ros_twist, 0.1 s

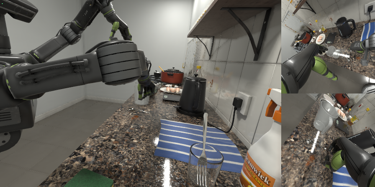R 569 -115 98, -1 0 -100, 84 54 -1, 8, tips 18 31 107, 18 64 108, 6 43 74, -10 41 66, -22 39 59. L 492 19 388, 0 0 -100, -100 0 0, 96, tips 15 12 123, 21 -106 124, 4 -106 125, -13 -107 122, -28 -104 102. Camera 156 -690 321, 55 80 -26, 83 -55 6

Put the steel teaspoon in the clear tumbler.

right_twist: {linear: {x: 0.040, y: 0.073, z: -0.077}, angular: {x: 0.02, y: 0.01, z: 0.32}}
right_gripper: {position: 0.008}
right_thumb: {thumb_x: 0.000, thumb_y: 0.000, thumb_z: 0.000}
right_index: {index_x: 0.000, index_y: 0.000, index_z: 0.000}
right_middle: {middle_x: 0.000, middle_y: 0.000, middle_z: 0.000}
right_ring: {ring_x: 0.000, ring_y: 0.000, ring_z: 0.000}
right_little: {little_x: 0.000, little_y: 0.000, little_z: 0.000}
left_twist: {linear: {x: 0.000, y: 0.000, z: 0.000}, angular: {x: 0.00, y: 0.00, z: 0.00}}
left_gripper: {position: 0.096}
left_thumb: {thumb_x: 0.000, thumb_y: 0.000, thumb_z: 0.000}
left_index: {index_x: 0.000, index_y: 0.000, index_z: 0.000}
left_middle: {middle_x: 0.000, middle_y: 0.000, middle_z: 0.000}
left_ring: {ring_x: 0.000, ring_y: 0.000, ring_z: 0.000}
left_little: {little_x: 0.000, little_y: 0.000, little_z: 0.000}
